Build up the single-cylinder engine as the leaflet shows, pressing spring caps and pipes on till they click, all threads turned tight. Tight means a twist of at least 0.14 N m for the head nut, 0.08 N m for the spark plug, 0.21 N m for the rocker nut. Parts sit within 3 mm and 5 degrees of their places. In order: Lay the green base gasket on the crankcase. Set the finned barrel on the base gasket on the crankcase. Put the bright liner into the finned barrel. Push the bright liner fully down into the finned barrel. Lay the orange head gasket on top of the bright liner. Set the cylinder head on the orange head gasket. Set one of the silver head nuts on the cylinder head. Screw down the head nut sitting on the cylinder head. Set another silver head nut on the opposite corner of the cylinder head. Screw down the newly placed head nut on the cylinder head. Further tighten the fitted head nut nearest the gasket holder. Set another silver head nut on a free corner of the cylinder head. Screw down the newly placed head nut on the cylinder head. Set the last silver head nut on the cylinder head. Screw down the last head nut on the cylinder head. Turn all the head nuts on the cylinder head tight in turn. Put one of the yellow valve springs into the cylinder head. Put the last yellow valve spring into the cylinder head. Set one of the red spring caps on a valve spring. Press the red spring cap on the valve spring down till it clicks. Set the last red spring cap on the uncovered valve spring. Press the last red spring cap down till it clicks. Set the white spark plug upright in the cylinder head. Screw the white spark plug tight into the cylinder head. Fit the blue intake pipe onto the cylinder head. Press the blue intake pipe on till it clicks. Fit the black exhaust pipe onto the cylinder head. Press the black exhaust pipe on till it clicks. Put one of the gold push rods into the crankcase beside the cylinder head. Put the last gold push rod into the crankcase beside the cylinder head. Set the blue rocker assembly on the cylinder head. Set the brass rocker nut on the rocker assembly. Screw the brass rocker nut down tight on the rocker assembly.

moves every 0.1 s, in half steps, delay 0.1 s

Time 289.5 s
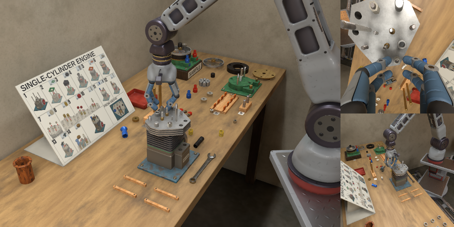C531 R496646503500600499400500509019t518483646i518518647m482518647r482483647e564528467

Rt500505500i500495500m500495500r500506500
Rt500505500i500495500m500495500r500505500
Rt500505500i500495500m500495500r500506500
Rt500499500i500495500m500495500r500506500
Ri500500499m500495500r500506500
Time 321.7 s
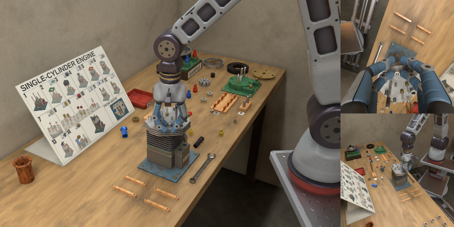C531 R500646470495600494407498536000t518494644i518505643m482512646r482488645e573522453

R492494512470616530500t500514492i500479488m500470483r500530484
R495496514474612531500t500506496i500489494m500479489r500520490
R499498509484578523500t500499499i500499499m500488495r500511496
R503500507493536510500t500493502i500508503m500497499r500502500
hold
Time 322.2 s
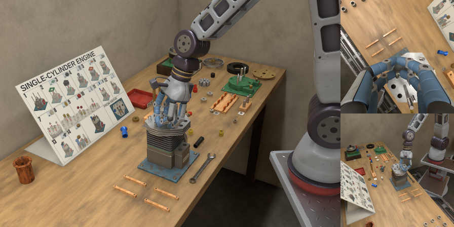C531 R498644472467594490459495591000t518493643i518505642m482512646r482489645e582520453

Rt500499501i500502501m500492497r500507498
Rt500518491i500476486m500468482r500530483
Rt500533477i500457464m500451460r500547462
Rt500534472i500456457m500447448r500552450
Rt500529476i500462464m500450454r500549456
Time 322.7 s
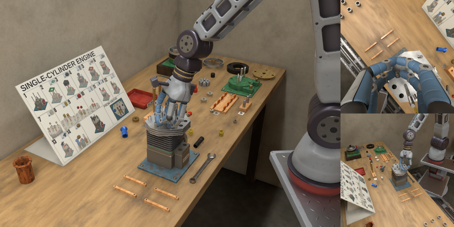C531 R497644472467594490461495592000t518495642i518504641m482510646r482490645e582520453

Rt500522483i500469475m500458466r500542467
Rt500503497i500491495m500481489r500519490
Rt500485504i500514505m500505500r500495501
Rt500482505i500520507m500511502r500489503
Ri500520506m500511501r500489502
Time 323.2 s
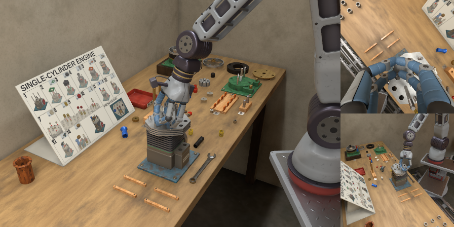C531 R498644472467594490461496592012t518484644i518512644m482514646r482487645e582520453

Rt500493502i500511503m500510501r500490502
Rm500504500r500491501
Rt500501500i500502501m500499500r500492502
Rt500502500i500501501m500498500r500493502
Ri500500501m500498500r500494502
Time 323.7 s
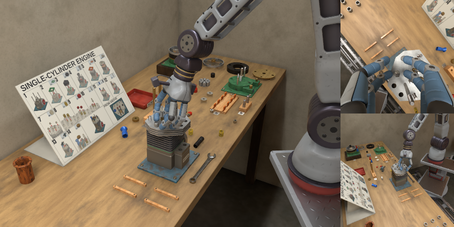C531 R498644472467594491461495592027t518478646i518521646m482520647r482481646e583519453

Rr500494502
Rt500501500i500499501r500502500
R499502497t500499500i500500501m500499500r500503499
R501486496t500499500
R499464497t500507498i500490497m500489497r500511496
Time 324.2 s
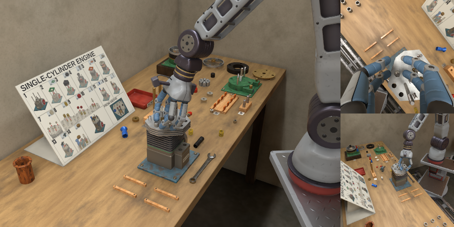C531 R499643472467594491461495592026t518478646i518521647m482519647r482478647e583519453

R501424498t500519493i500474488m500474489r500526489
R502394501t500529486i500460476m500461477r500539478
R509398516498514496500t500496502i500507503m500508503r500494503
R517432539491532492500t500488505m500515506
R529482567485556487500i500517507
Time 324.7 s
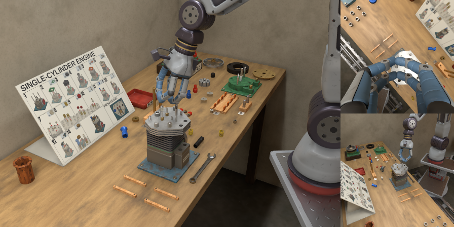C531 R501621477469595492475500597014t518484646i518513645m482514646r482485645e596517448

R541524589481576485500m500509502
R548554603479586485500t500499500
R551564606479588485500i500501500
R550566607479590485500t500501500
R551566606479592485500i500499500
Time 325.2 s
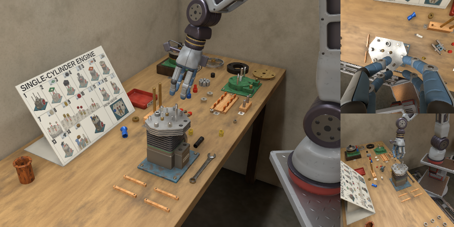C531 R514635504477597494551518584022t518481646i518519647m482519646r482481647e589519458

R551566606480592486500
R551568606480592486500m500499500
R550568607480590486500
R550566607480590486500
R550566607482592487500
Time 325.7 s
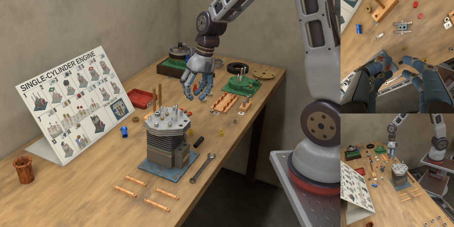C531 R526651528482598492595519524021t518482647i518518647m482518646r482481647e580526478

R551566606482592487500
R551566606482592487500
R551566606482590487500
R547566598482584487500
R542566587484576489500
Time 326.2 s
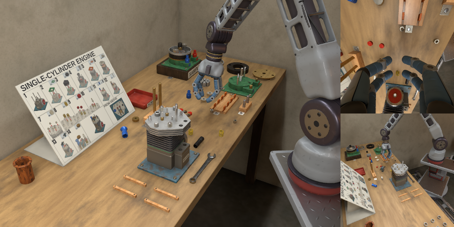C531 R541670558485598487579504439021t518482647i518518647m482518646r482481647e578540503

R528560561490552493500
R514554529495526497500
R502534508
R502514501500502500500
hold
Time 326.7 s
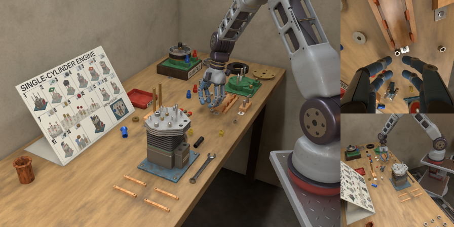C531 R543679563485598485567499425021t518482647i518518647m482518646r482481647e577548514

hold
hold
R497514498t500501500i500499500r500501500
R495528497502502501500t500506498i500491497m500492497r500509497
R498534496t500501500i500499500m500499500r500501500
R499528497t500506498i500492497m500492497r500508497
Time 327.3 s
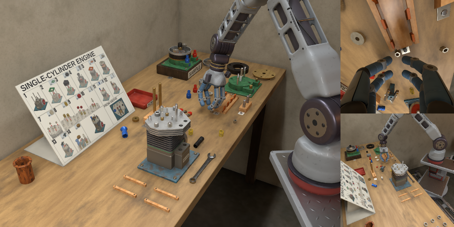C531 R543683563485598486566500425014t518484646i518515646m482515645r482485645e577550515

R500524500t500498501i500503501m500503501r500497501
R499518502i500503501
R499510502m500504502r500496502
hold
hold
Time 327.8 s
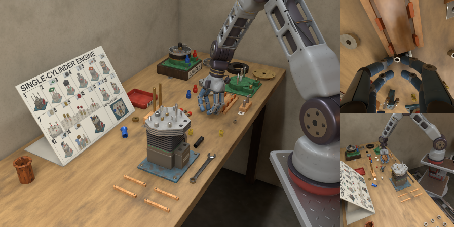C531 R543687563484598487566500425016t518483646i518515646m482517646r482483646e576552517

Ri500502501
Ri500503501
Ri500503502
hold
R501504498i500504502
hold
Rt500502500i500501501m500498500r500502500
R500504500t500505500i500498501m500495500r500505500
Rt500505498i500494498m500493497r500508497
Rt500510496i500486495m500485494r500515494
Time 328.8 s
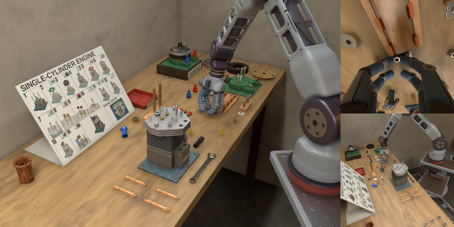C531 R543687563485598487566500425010t518487646i518513645m482512645r482489645e576552517

Rt500513494i500480491m500481491r500519491
Ri500482493m500485494
Rt500510496i500486495m500492497r500508497
Rt500511495i500484494m500490496r500510496
Rt500512495i500483493m500489495r500511495
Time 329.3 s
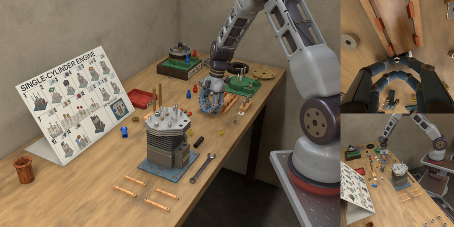C531 R543688563484598487566500425008t518488646i518511645m482506643r482494643e576552517

R500498500
R500480500
R499460497500498500500t500510496i500486494m500492496r500508496
R497444493500490500500t500506498i500492497m500498499r500502499
R492440487498476499500t500505498i500494498m500499500r500501500
R485446473500448500500r500501500
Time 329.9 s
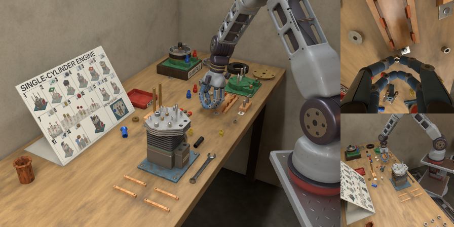C531 R542677562486598485572500430009t518487646i518512645m482506644r482494644e577547512

R478458458500422500500m500499500
R474466450500408500500
R473468452500406500500
R474468450500406500500
R475468449500406500500
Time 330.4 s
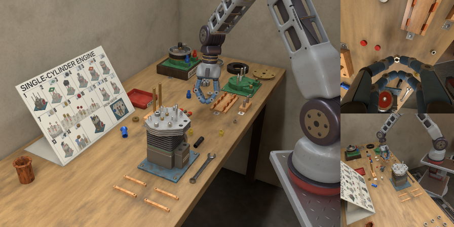C531 R536668550500598480600500501009t518487646i518512646m482507644r482493644e572542503

R473466447500406500500t500506498i500492497m500497499r500503499
R473466447498406499500t500505498i500493497m500498499r500502499
R473466447500406500500
R475468449500406500500t500507497i500491496m500497498r500504498
R475466449500406500500t500506498i500492497m500498499r500503499
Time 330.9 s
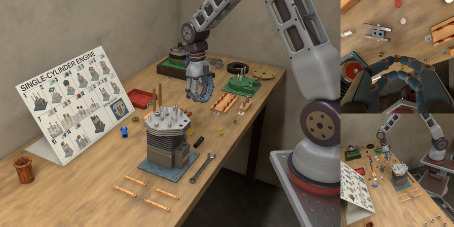C531 R530659536515598487565500576009t518487646i518512646m482507644r482493644e567536490

R473466447498406499500t500507497i500490496m500496498r500505498
R474466446498408499500t500509496i500488495m500494497r500506497
R475468449498408499500t500510495i500486494m500492496r500508496
R476468447500406500500t500511495i500484493m500490495r500510495
R476468447499406502500t500512495i500482493m500489495r500511495
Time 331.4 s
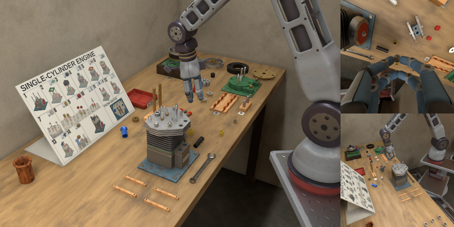C531 R524651525521598500494501600008t518488646i518512645m482506643r482494643e567529476

R476466447497406501500i500482492
R476466450498406499500t500512495m500489495
R478466448500406500500
R478466448500406500500
R476468447498406499500
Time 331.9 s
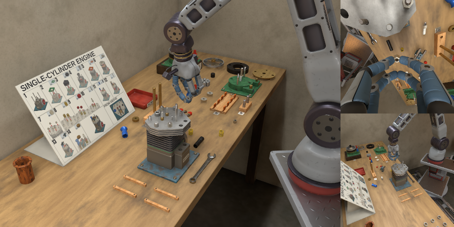C531 R517641510512598516416501554008t518488646i518511646m482506643r482495643e575523462

R478468448498406499500
R478466448500406500500
R478468451500408500500
R479476454498414499500
R481486460498424499500
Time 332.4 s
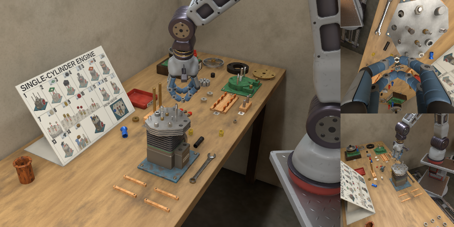C531 R511633497497598520403502475008t518488646i518511646m482506643r482495643e584519453

R489508473500448500500
R495526487500474500500t500511496i500485494m500491497r500508496
R498524496t500506498i500491497m500497499r500503499
R498510499t500505499i500493498m500499500r500501500
R500502500499500502500t500505498i500493497
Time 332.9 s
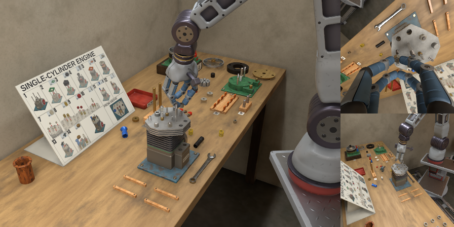C531 R509637493493598519412503452009t518487646i518512646m482507644r482494644e584519453

R500500500i500493497r500501499
R502498501500500500500t500505498i500494498m500499500r500500499
Rt500504498i500495498m500501500r500499500
R500500500
Ri500493497m500499499r500501500
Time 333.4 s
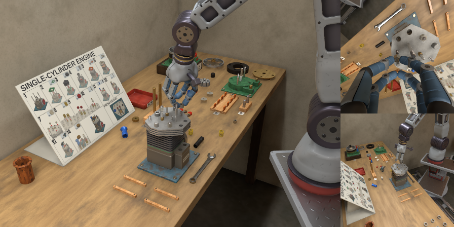C531 R509637493492598518412502452009t518487646i518512646m482507644r482492644e584519453

R500502500t500505498i500492497m500497499r500503499
R499512502
R499524502497500501500t500506498i500492497r500503499
R500524500
R500518500
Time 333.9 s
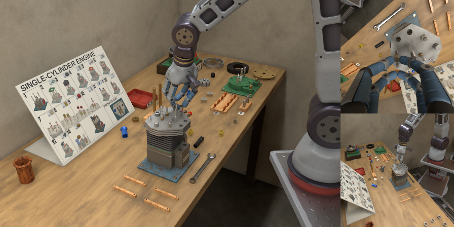C531 R509640493492598517412501452009t518487646i518512646m482507644r482493644e582520454

R500518500
R500520500
R500514500
hold
Rt500507497i500490496m500496498r500504498
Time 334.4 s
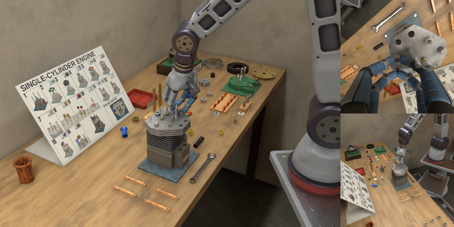C531 R509644493492598517412501452008t518487646i518512646m482507644r482493644e580520455

R500502500t500509496i500488495m500494497r500506497
R500502500502502501500t500511496i500485494m500491496r500509496
R503500499507514505500t500512495i500483493m500489495r500511495
R506500499514530507500t500513494i500482491m500488494r500512494
R508500498517552507500i500482492
R510500500517570504500t500512495m500489495
